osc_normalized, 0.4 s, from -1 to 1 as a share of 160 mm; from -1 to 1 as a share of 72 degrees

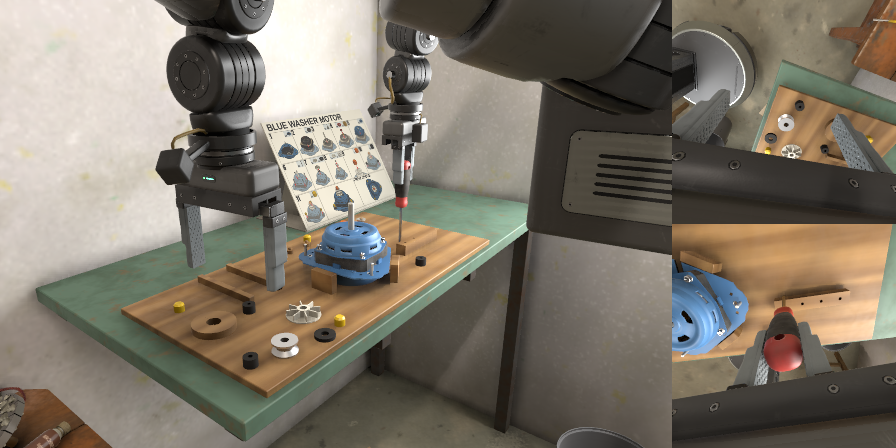R 486 -307 183, 1 0 -100, -2 -100 0, 31. L 420 271 204, 0 0 -100, 100 1 0, 110. Base. Camera 39 647 430, 51 -80 -32, -84 -54 -1

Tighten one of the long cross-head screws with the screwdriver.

[0.027, -0.005, 0.301, 0.004, 0.001, 0.128, 0.99, 0.000, 0.000, 0.000, 0.000, 0.000, 0.000, -1.00, 0.000, 0.000, 0.000]
